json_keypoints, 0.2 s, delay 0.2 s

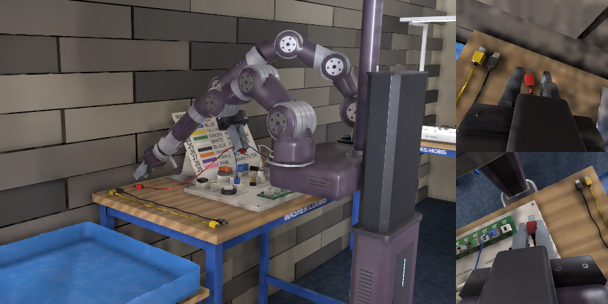R 340 55 180, -55 14 -82, 25 97 0, 17. L 723 168 40, 70 15 -70, 20 -98 0, 34. Base. Camera -642 1269 479, 64 -74 -20, -76 -65 1
{"right": {"points": [406.8, 38.5, 278.4, 335.9, 37.3, 179.8, 345.1, 73.2, 179.8]}, "left": {"points": [638.3, 150.3, 123.1, 728.0, 141.3, 39.4, 717.3, 194.2, 39.6]}, "base": [0.0, 0.0, 0.000]}

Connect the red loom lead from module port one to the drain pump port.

{"right": {"points": [406.9, 38.4, 278.3, 338.1, 45.6, 179.7, 343.1, 65.0, 179.7]}, "left": {"points": [631.6, 142.3, 84.2, 727.3, 139.9, 7.0, 713.5, 192.1, 7.1]}, "base": [0.0, 0.1, 0.000]}
